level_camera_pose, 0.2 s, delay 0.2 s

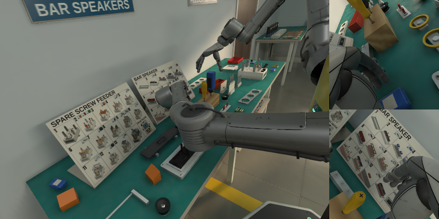R 221 311 962, 0 100 0, -95 0 30, 104, tips 9 -10 133, 25 112 135, 7 113 135, -11 113 131. L 38 528 788, 1 100 2, -52 2 -85, 45, tips 14 -22 134, 26 -83 135, 7 -82 135, -11 -43 71. Base. Camera 565, -5 49 87, 99 11 0
R555578490500600500405500530104t500500500i500500500m500500500r500500500 L509632447501600502448502415045t500500500i500500500m500500500r500500500 B500500500

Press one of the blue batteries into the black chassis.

L509636447501600502448502414048t500503500i500501500m500499500r500500501
